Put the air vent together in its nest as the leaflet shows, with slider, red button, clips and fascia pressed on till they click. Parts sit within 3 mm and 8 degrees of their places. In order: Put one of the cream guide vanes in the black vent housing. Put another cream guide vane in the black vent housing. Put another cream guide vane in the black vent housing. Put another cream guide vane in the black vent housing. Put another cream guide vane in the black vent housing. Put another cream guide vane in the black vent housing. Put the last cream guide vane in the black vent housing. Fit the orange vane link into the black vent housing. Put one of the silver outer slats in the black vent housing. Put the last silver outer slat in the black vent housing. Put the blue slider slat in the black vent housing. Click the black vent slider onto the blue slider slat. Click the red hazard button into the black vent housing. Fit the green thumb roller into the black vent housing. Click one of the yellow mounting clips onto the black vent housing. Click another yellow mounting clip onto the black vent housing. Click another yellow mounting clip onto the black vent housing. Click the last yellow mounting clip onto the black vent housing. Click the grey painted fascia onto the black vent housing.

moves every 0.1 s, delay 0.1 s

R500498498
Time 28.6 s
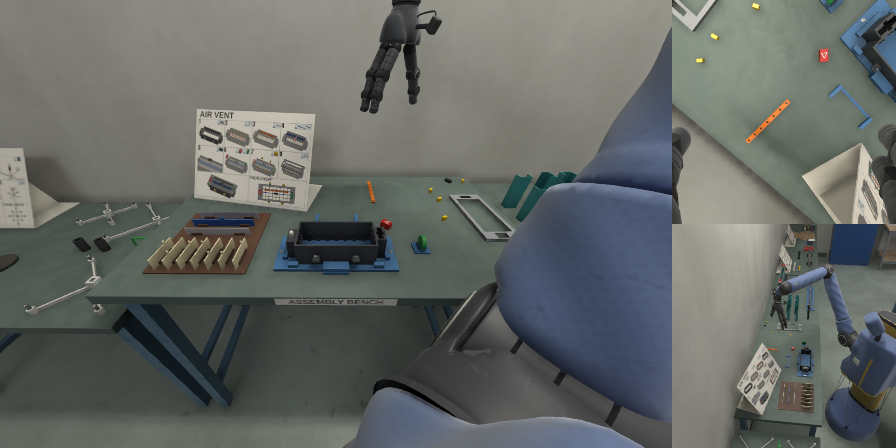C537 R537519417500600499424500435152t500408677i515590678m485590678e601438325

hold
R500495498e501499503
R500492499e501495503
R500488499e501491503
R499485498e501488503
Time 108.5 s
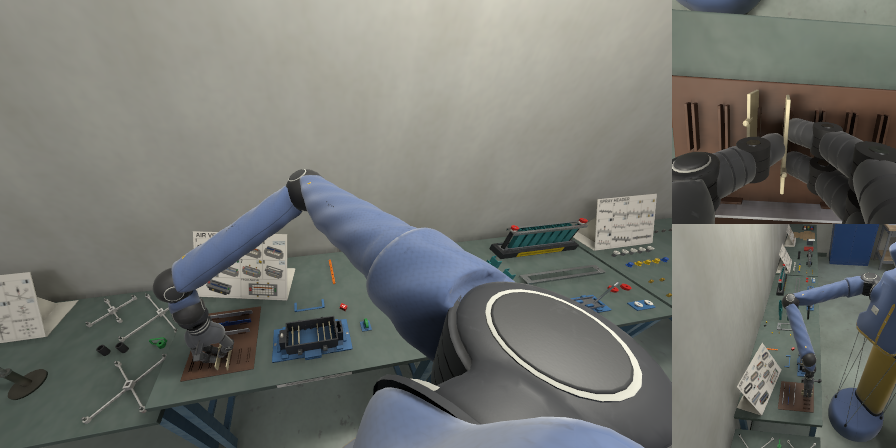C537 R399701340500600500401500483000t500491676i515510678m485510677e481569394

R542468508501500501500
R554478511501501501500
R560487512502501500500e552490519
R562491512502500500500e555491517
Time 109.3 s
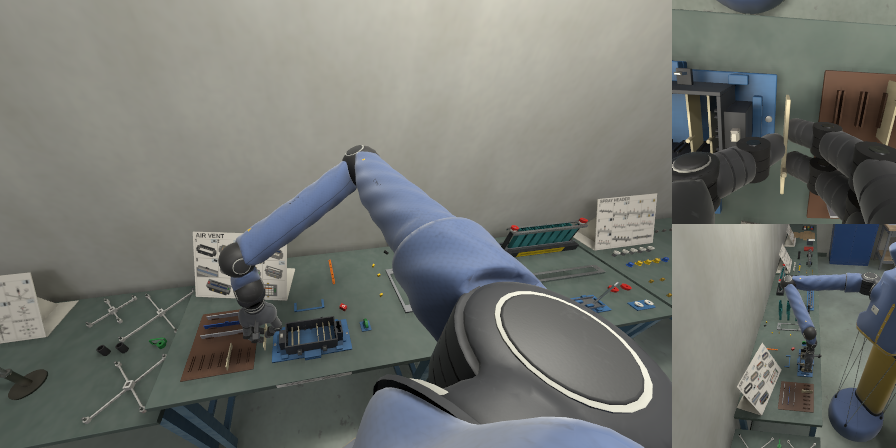C537 R445688351496600505401497483000t500491676i515510678m485510677e526559408

R562493512e572496503
R561494512502500500500e572497499
R556500511e568500496
R541507507501500500500e551504494
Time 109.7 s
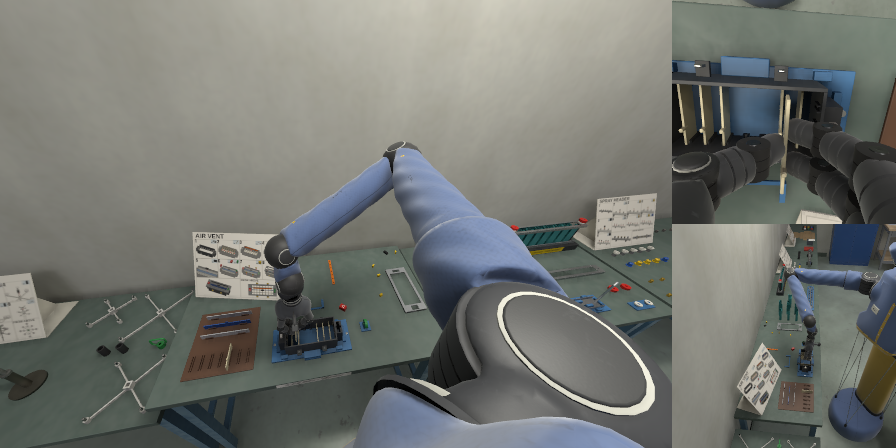C537 R470687357494600507402495483000t500491676i515510678m485510677e555558409

R525509504
R510505502
hold
hold
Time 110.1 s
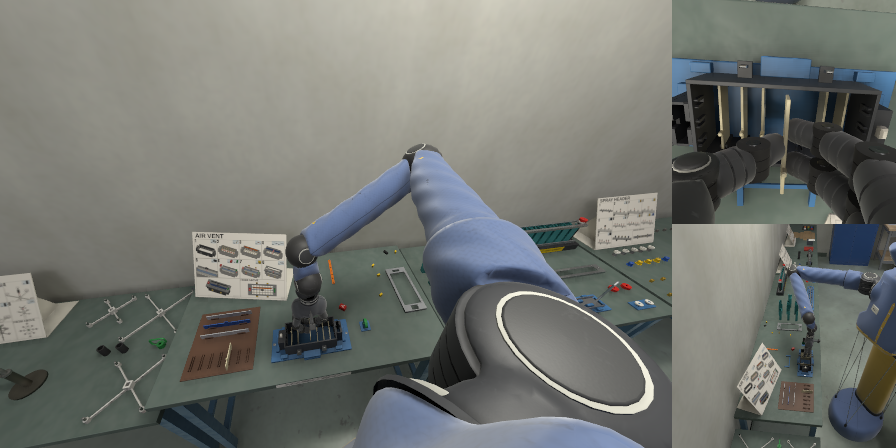C537 R476689358494600507402496483000t500491676i515510678m485510677e562559407

hold
R500501498500500498500
R500504498499500497500t500526485i500477488m500478489
R499505498499500497500
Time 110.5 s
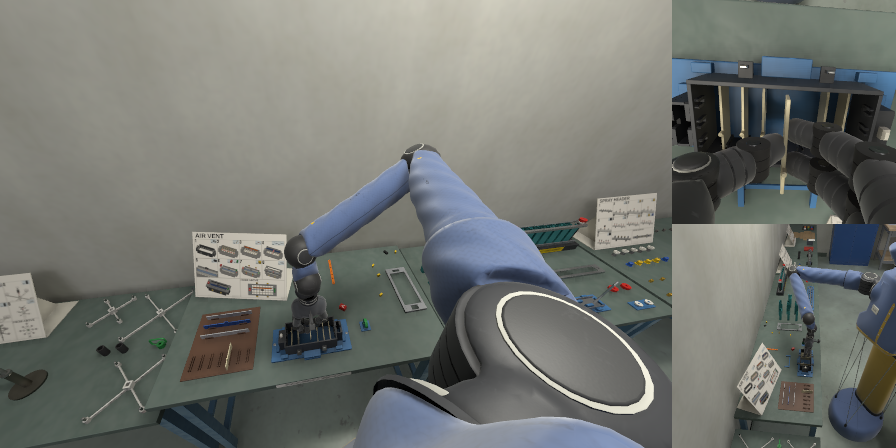C537 R477690358497600506401498483000t500491676i515510678m485510677e560559408

R499505498
R500503497
R501501497
R500500498498500500500
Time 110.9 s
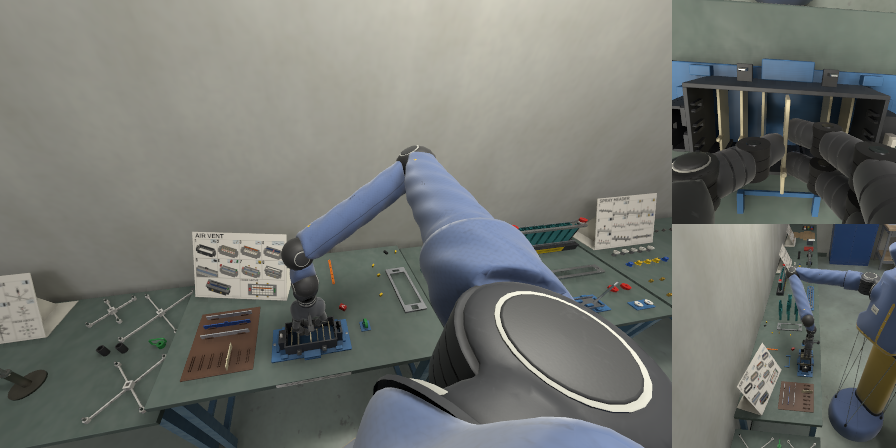C537 R477692358498600506401499483000t500491676i515510677m485510677e559560408

R499501500495500500500
R499501501495500499500
R500502500495500499500
R499503500
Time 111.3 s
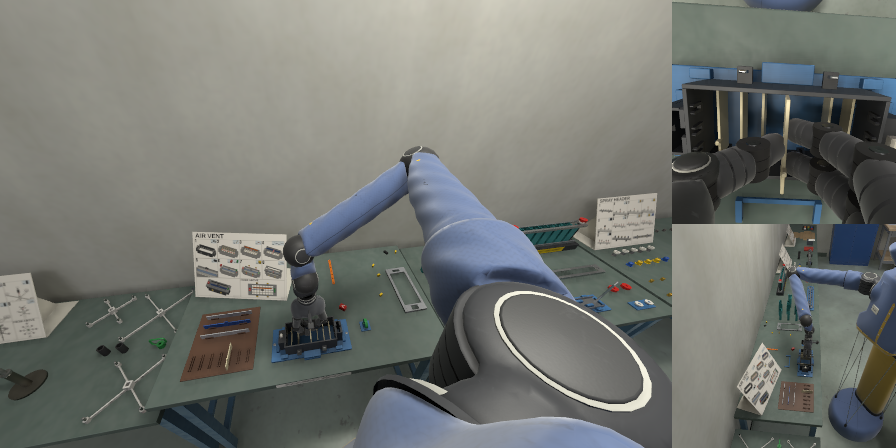C537 R477693358499600499401499483000t500491676i515510677m485510677e561561408

R500504500498500500500
hold
hold
hold
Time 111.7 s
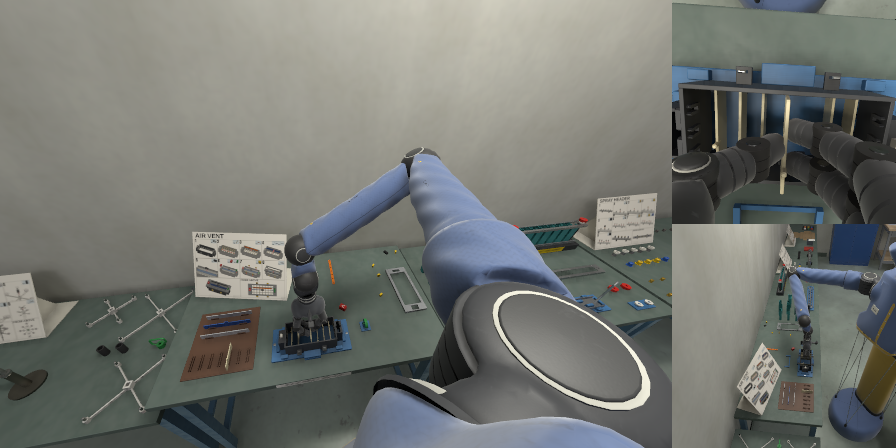C537 R477695358499600497401499483000t500491676i515510677m485510677e562562407

R499505498
R498511498499501500500
R499513499
R500511499500500500500
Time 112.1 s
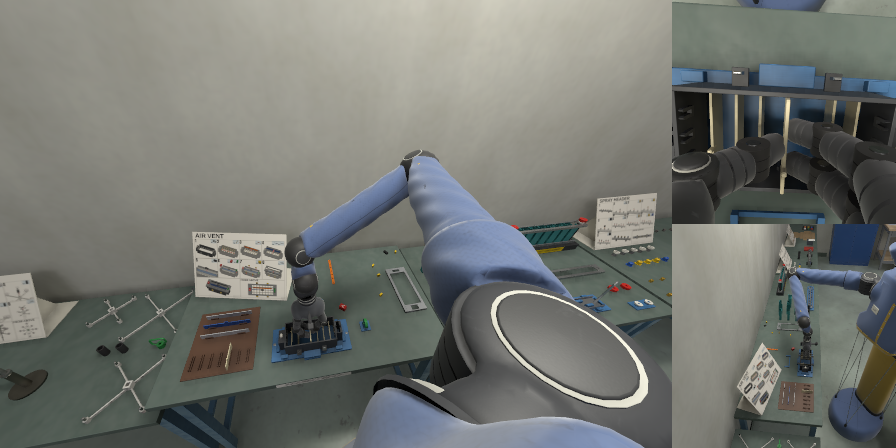C537 R476699358499600496401499484000t500491676i515510677m485510677e562564407

R500509498
R500508498e499502500
Re501500500
hold
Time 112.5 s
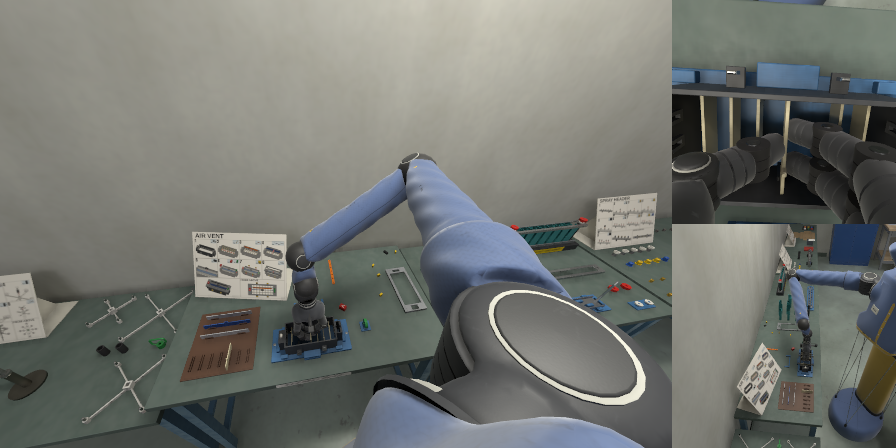C537 R476702358499600497401499484000t500491676i515510677m485510677e560565407

hold
R500499499
Rt500520490i500482492m500483493
Rt500507497i500494498m500494498
Rt500499500i500501500m500501500
Rt500498500i500502500m500502500
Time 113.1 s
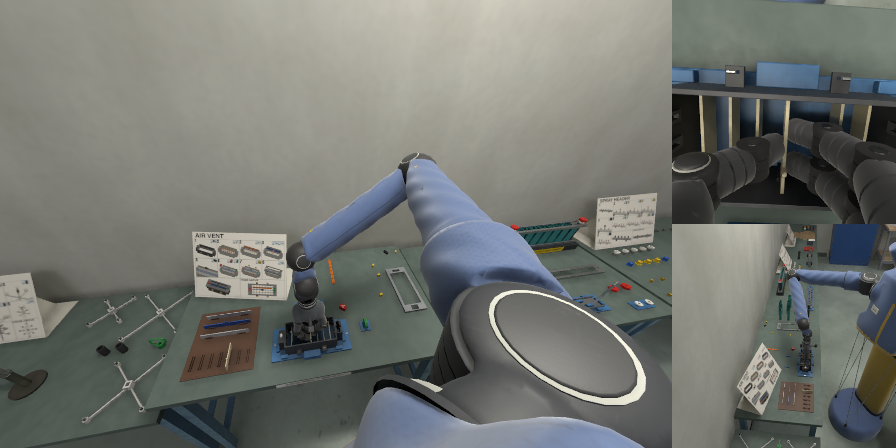C537 R476702358499600497401499484000t500490676i515510678m485511678e560565407

Rt500497499i500503499m500503499
Rt500497499i500504499m500504499
Rt500497500i500503500
Rt500497500m500502500
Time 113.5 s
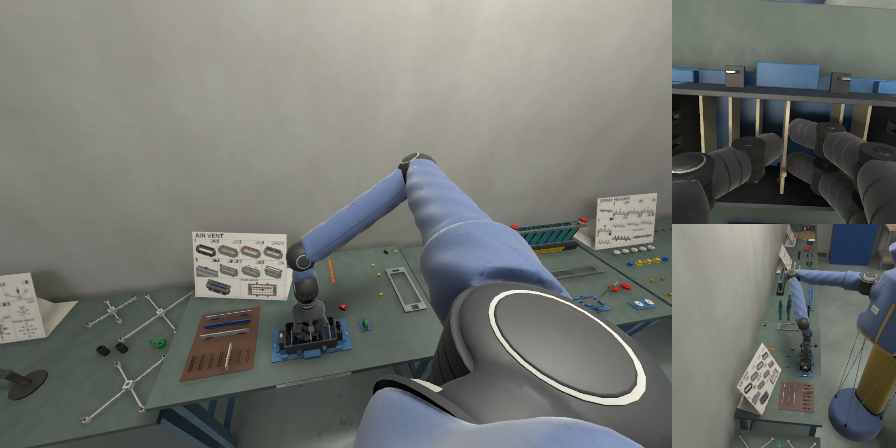C537 R476702358499600497401499484005t500486675i515514677m485514677e560565407

R500496498t500497501i500501501m500501501
R500483498t500497501
R498468498i500501500
R491459497
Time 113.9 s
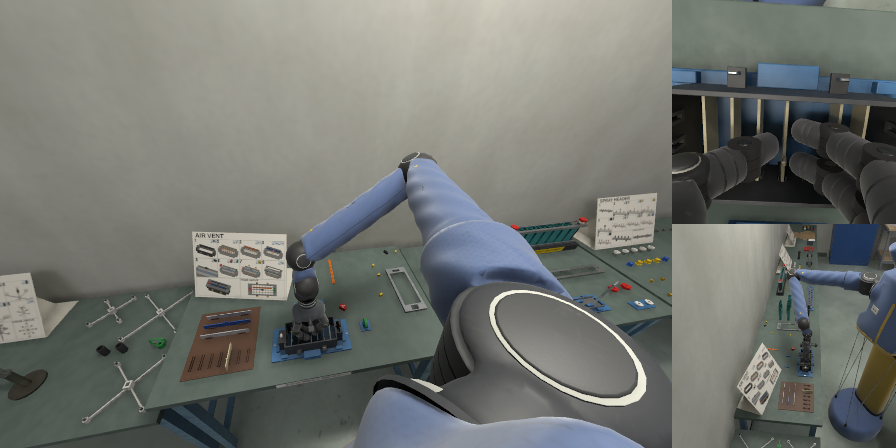C537 R476698358499600497401499484010t500483676i515516678m485516678e562562407

R482460495e486478502
R464475491t500499500e461486504
R447494488501500499500e438496505
R439506487
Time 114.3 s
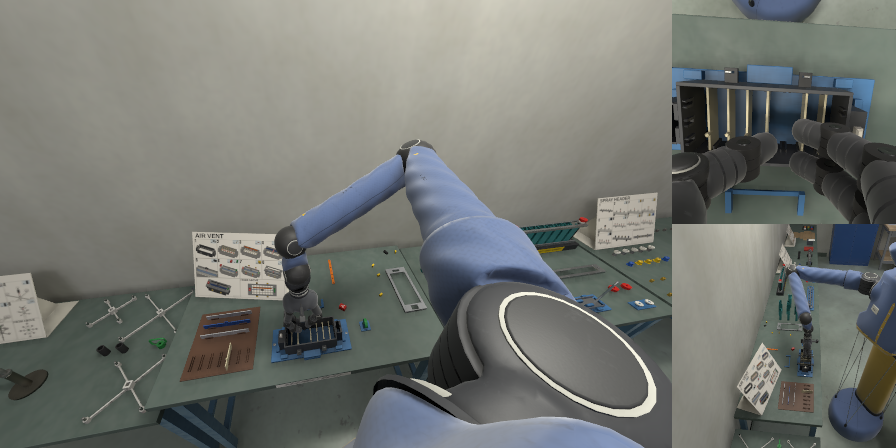C537 R465685356499600497401498484011t500482676i515516678m485516678e545556409

R438508487m500501500
R439509486501500500500
R440509485e436511491
R439509485502500501500e438507489
